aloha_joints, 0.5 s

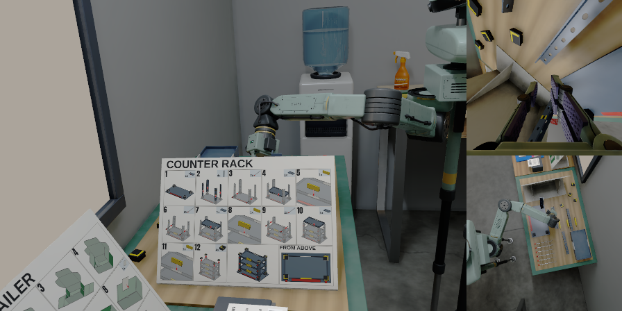R joints -63 111 94 100 104 99 14, 748 254 115, 11 61 -78, -73 -49 -48, 24. Torso joints 617. Base. Camera 570 1414 627, 19 -92 -33, -98 -18 -7
[-1.098, 1.945, 1.648, 1.752, 1.819, 1.730, 0.248, 0.20, 0.617, 0.000, 0.000, 0.000]

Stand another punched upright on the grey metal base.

[-0.945, 1.853, 1.671, 1.645, 2.021, 1.792, -0.562, 0.20, 0.617, 0.000, 0.000, 0.000]
